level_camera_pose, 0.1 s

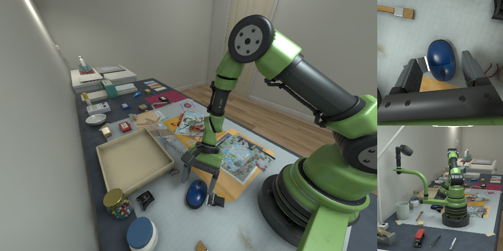R 28 359 198, -24 83 -50, -91 0 42, 70. Camera 421, 0 60 80, 100 0 0
R507590299476583450409500542070

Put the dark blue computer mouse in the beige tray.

R506594298476583449409500542070
